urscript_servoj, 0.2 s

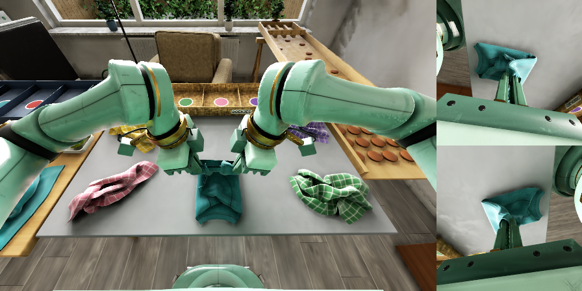R joints 98 31 -73 130 125 -111 43, 397 -49 893, 3 24 -97, -100 0 -2, 4. L joints 89 29 -64 130 128 -123 49, 399 53 892, 3 -24 -97, 100 1 3, 6. Torso joints 181. Base. Head 0 52. Camera 216 0 1206, 62 0 -78, 0 -100 0
servoj([1.7018, 0.5407, -1.2754, 2.2625, 2.1761, -1.9326, 0.7569]) # right
rq_move(246) # right
servoj([1.5517, 0.5067, -1.1220, 2.2678, 2.2337, -2.1466, 0.8603]) # left
rq_move(241) # left
set_torso([0.181])
set_base([0.000, 0.000, 0.0000])
set_head([-0.0017, 0.9006])

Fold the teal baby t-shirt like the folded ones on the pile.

servoj([1.6666, 0.5404, -1.2955, 2.3382, 2.1548, -1.9137, 0.8151]) # right
rq_move(252) # right
servoj([1.5174, 0.5107, -1.1481, 2.3373, 2.2229, -2.1206, 0.9082]) # left
rq_move(238) # left
set_torso([0.180])
set_base([0.000, 0.000, -0.0004])
set_head([-0.0034, 0.9005])
